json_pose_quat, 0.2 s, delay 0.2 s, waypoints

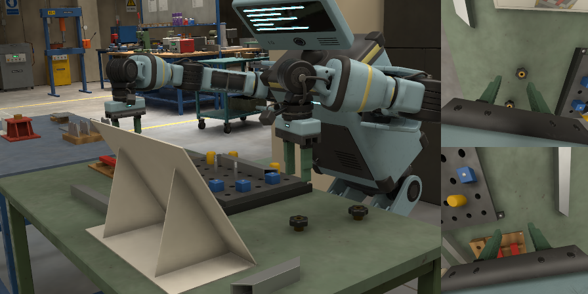R 684 -230 142, 0 -1 -100, 100 4 0, 55. L 573 398 147, -1 -1 -100, -19 -98 1, 54. Base. Camera 1330 1235 465, -54 -81 -22, -82 56 -5
{"right": {"position": [0.684, -0.230, 0.142], "rotation": [0.002, 0.694, 0.720, -0.004], "gripper": 0.055}, "left": {"position": [0.573, 0.398, 0.147], "rotation": [0.003, 0.996, -0.095, -0.003], "gripper": 0.054}, "base": [0.000, 0.000, 0.000]}

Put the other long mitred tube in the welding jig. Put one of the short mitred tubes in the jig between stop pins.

{"right": {"position": [0.703, -0.221, 0.132], "rotation": [0.003, 0.694, 0.720, -0.003]}, "left": {"position": [0.594, 0.456, 0.146], "rotation": [-0.001, 1.000, 0.007, 0.000], "gripper": 0.057}}
